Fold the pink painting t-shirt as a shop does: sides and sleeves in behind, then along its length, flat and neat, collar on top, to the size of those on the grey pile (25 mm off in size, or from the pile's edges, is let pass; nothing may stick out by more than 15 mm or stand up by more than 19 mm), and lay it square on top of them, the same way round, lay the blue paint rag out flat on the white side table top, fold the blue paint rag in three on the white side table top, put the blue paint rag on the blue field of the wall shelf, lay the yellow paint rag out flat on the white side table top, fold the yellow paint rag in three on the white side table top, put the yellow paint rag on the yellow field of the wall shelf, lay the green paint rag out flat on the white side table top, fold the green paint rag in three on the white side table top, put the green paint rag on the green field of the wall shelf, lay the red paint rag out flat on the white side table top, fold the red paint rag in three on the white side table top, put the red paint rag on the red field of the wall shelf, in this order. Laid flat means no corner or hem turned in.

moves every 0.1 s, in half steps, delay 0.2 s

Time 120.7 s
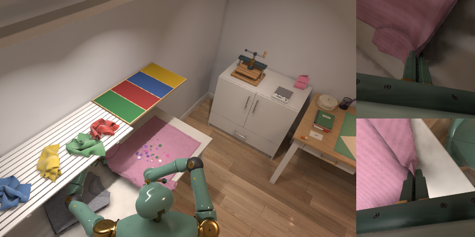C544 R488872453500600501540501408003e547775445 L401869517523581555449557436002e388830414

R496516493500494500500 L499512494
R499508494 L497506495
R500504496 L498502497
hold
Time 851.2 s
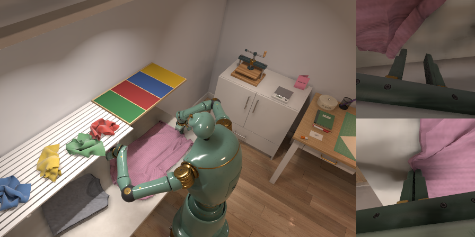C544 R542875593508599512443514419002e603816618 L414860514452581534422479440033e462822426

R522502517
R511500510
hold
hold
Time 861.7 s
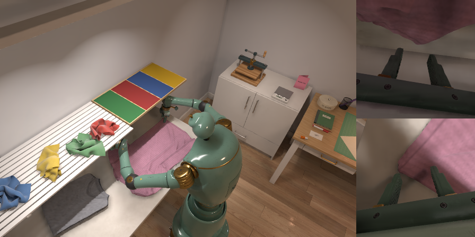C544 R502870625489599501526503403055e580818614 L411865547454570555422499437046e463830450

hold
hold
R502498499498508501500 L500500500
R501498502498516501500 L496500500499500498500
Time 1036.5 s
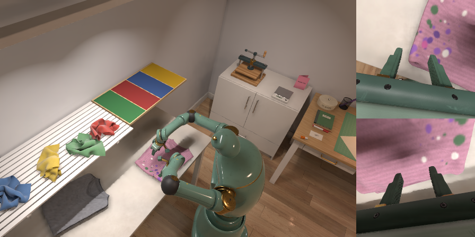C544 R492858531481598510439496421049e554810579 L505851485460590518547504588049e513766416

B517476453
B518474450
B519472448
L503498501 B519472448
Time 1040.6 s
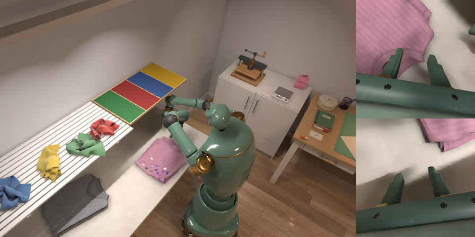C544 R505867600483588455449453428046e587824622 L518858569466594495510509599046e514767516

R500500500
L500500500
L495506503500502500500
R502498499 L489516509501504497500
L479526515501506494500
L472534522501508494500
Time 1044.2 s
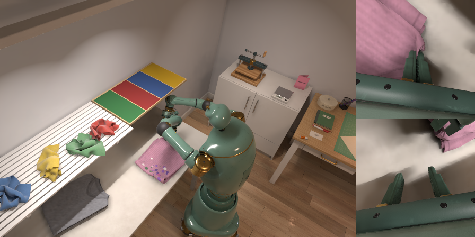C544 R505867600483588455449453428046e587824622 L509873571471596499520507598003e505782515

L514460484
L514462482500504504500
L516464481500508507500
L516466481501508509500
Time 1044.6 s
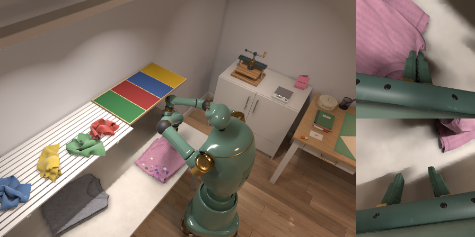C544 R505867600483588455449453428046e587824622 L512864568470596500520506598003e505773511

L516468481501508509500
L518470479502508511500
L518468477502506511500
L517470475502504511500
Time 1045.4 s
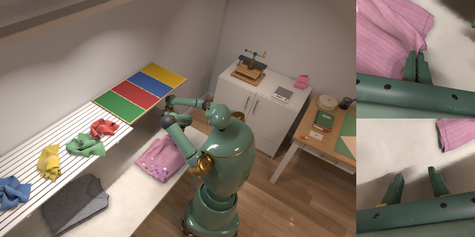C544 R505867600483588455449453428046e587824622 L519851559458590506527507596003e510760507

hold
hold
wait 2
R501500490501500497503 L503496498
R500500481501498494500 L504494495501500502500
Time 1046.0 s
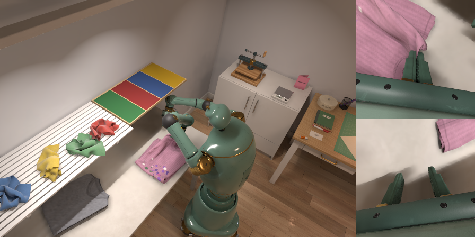C544 R505867600483588455449453428046e587824622 L520850558456590506527507596003e512757507

R499500468504498491495 L506492491
R500500455506498487493 L508490490502500503500
R500500451506496487500 L508488490500500504500
R499502453508496486500 L509488492500502504500
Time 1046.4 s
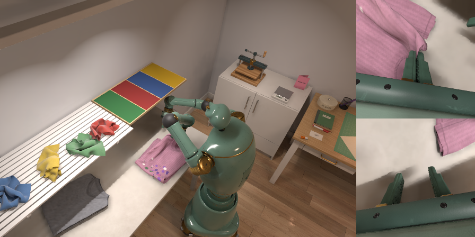C544 R505867595488589457447457427042e584823619 L521849557455589506527507596003e513755506

R499502456508498486500 L509490492
R496502453506498487500 L508488490499500503500
R496502453506496487500 L508488490500500504500
R498500454506496487497 L509488492
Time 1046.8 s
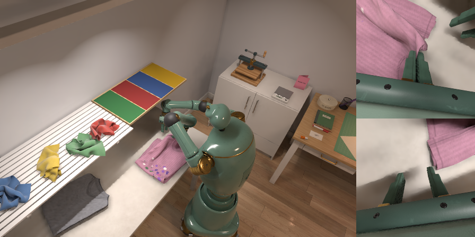C544 R505868586498592461445466424042e579821615 L522847556453588507528507596003e515753506

R498500463505498490507 L506490491501500502500
R499502472503498493500 L505494492499500503500
R500500486
L503498501
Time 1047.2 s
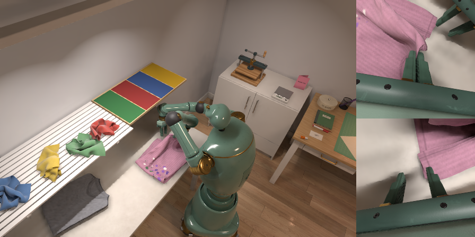C544 R504868576508593465444475421039e571819608 L524844553451587508527507596003e518750505

hold
hold
hold
hold
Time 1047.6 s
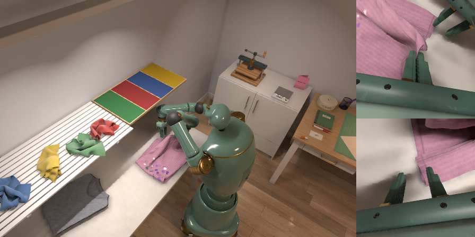C544 R504868575508593465444475421039e571819608 L524844553450587507527508596003e518750505

hold
R503508486505502497500
R504516476510502496503
R503520475512500497500
R502522477512500497496
R502528485
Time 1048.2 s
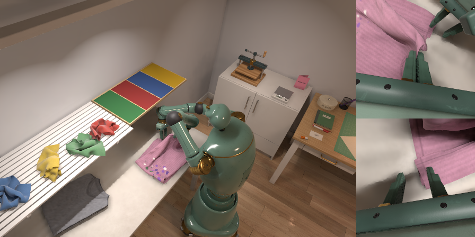C544 R504870573510594468443479420042e570819607 L524844553450587507527508596003e518750505

R502528487502500499491
R499516491
R497504492500500500493
R497500492
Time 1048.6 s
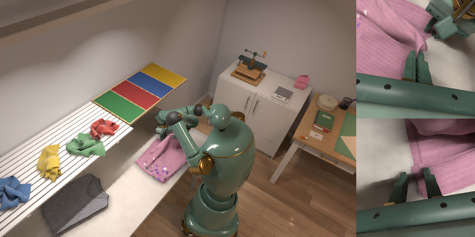C544 R505876569511596473443485419030e568822603 L524844553450587507527508596003e518750505

R497500492501500502493
R496498493
R496496493500500500492
R497496492500500500492
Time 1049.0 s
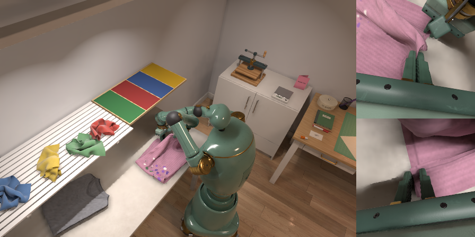C544 R504877567511596474443485419016e568822602 L524844553450587507527508596003e518750505

R499498494500500500504
R500500496
hold
R502498499500500500495
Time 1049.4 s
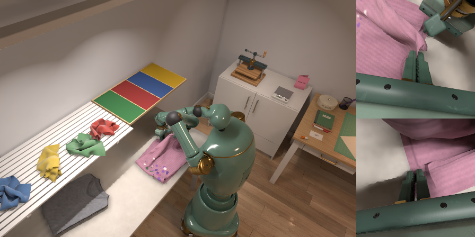C544 R503877566511596474443485419010e567822601 L524844553450587507527508596003e518750505

R502498499500500500495
hold
hold
hold
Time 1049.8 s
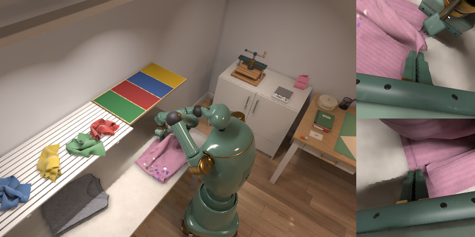C544 R503876566511596474443485419003e567822601 L524844553450587507527508596003e518750505

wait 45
R500498500500500500504
R500496500
R501492497500500500495
R501488497
R500486500
hold
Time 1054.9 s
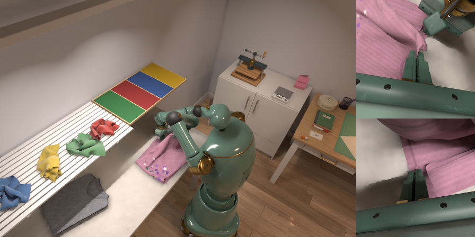C544 R503875566511596474443485419002e567821601 L524844553450587507527508596003e518750505

hold
hold
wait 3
R504494500
R512490500
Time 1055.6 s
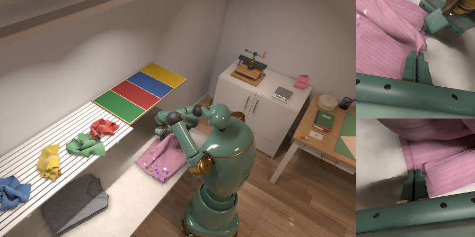C544 R503874566511596474443485419002e566820601 L524844553450587507527508596003e518750505

R517486501
R523484500498500501500
R526486493497500499500
R529492489498500497500
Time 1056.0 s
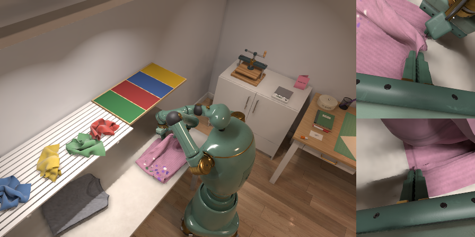C544 R506872566511596474443484419002e569820605 L524844553450587507527508596003e518750505

R527500486497498495500
R524508482497498495500
R523512481497500495500e506504506
R522514482497500495500
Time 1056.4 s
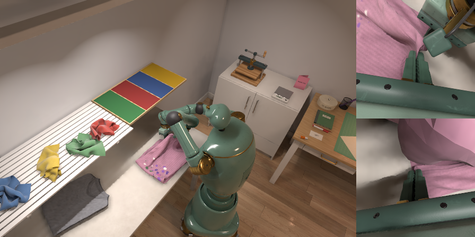C544 R511871563513595472443484419002e571820607 L524844553450587507527508596003e518750505

R518510487
R513508490
hold
R503500498499498498500
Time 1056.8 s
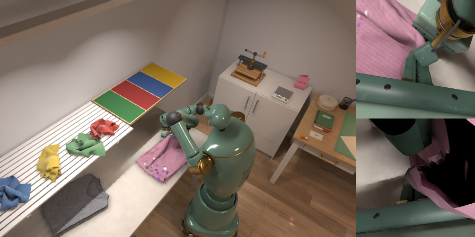C544 R515874560516594470443484420002e572821608 L524844553450587507527508596003e518750505

hold
R499500498500500500500
hold
hold
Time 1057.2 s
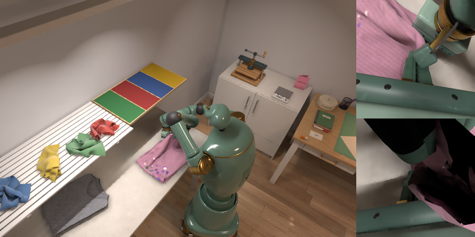C544 R516874560517594470443484419002e572822608 L524844553450587507527508596003e518750505

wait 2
R503500501500500500515
R505502504500500500522
R506500510
R508496516500500500504
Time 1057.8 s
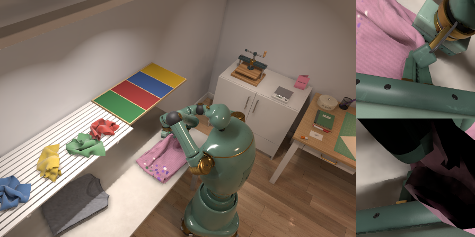C544 R516875560516594470443484419016e572822608 L524844553450587507527508596003e518750505

R510488527
R510482539499500503511
R504482547498500508500
R499484552496502512500
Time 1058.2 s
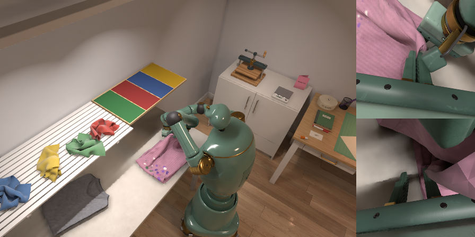C544 R518873565516594470443484420039e576821613 L524844553450587507527508596003e518750505

R496486554495502515500
R493486554493502516500
R493486554493504516500
R491488553495504515505
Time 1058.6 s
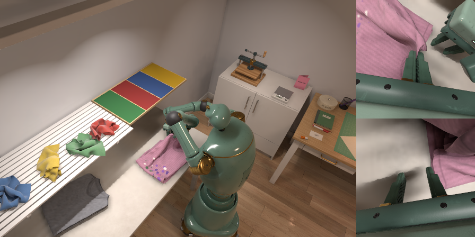C544 R517870575508594467444477421039e581821618 L524844553450587507527508596003e518750505

R477490550494502513500
R463494547494502513500
R460496541494502513500
R460496541494502513500
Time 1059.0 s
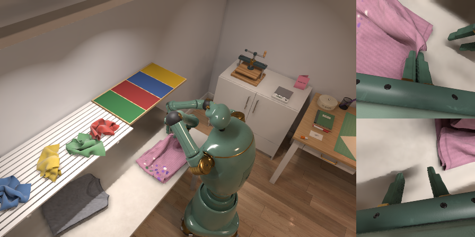C544 R514868587497593463445467423044e587823622 L524844553450586507527508596003e518750505

R458496543494502513500
R461496539495504510500
R475496525497502507500
hold
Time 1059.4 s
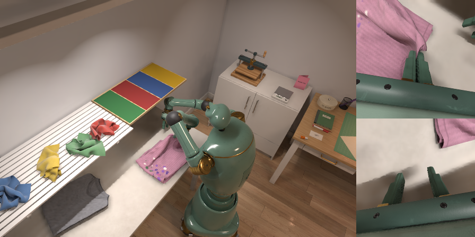C544 R504867597487590457448457426044e583823619 L524844553450586507527508596003e518750505

hold
hold
hold
hold
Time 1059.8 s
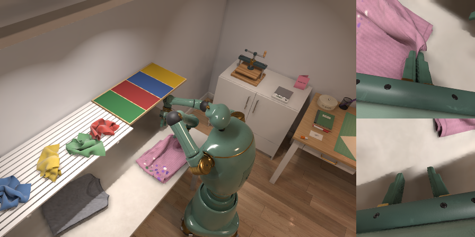C544 R502867599485589457448456427044e583823619 L524844553450586507527508596003e518750505

hold
R501498497
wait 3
L498504504501500497500
L491510508
L485518514499500494500
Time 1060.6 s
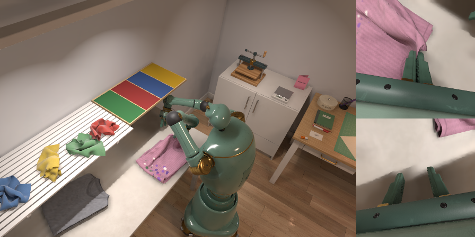C544 R502867599485589457448456427044e583823619 L524844554451587507527508596003e517751505

L482522521499500491500
L480526524498500489500
L481528526498500489500
L483528525498500489500
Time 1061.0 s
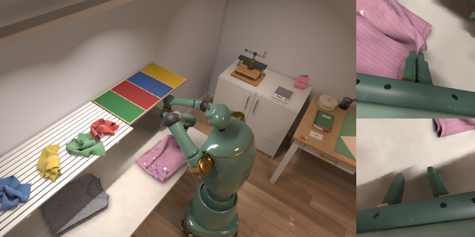C544 R502867599485589457448456427044e583823619 L521848557454589506527507596003e514755506

L483530522498498489500
L482532521499496491500
L482532521499494491500
L485532521498492489500
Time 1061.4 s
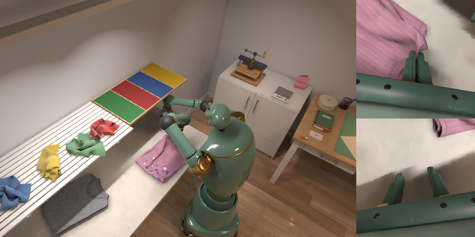C544 R502867599485589457448456427044e583823619 L516856563463593503527507596003e508765509

L486532518498490489500
L486534516500492493500
L488536515501494494500
L490538514
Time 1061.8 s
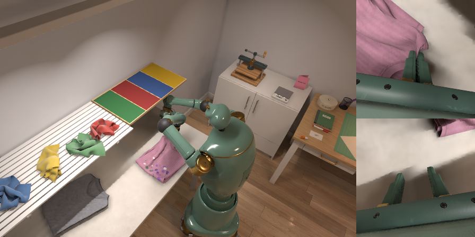C544 R502867599485589457448456427044e583823619 L513862567469595500522507597003e506771511

L490536511
L494528509500500500500
L494518506
L497510502
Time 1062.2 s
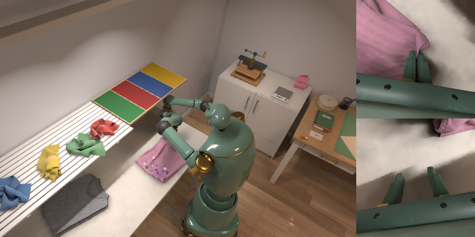C544 R502867599485589457448456427044e583823619 L510871570472596499519506598003e505780514

hold
hold
hold
L503492501
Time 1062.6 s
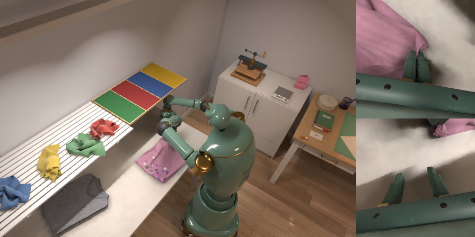C544 R502867599485589457448456427044e583823619 L509873571472596499519507598003e505781514

L503484501
L506476501
L508472505
L510478508
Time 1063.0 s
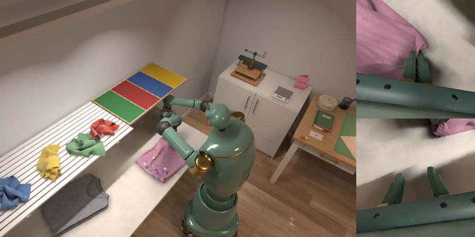C544 R502867599485589457448456427044e583823619 L510871571472596499519506598003e505780514

L510486513497500499500
L508500514
L507514515
L504522510
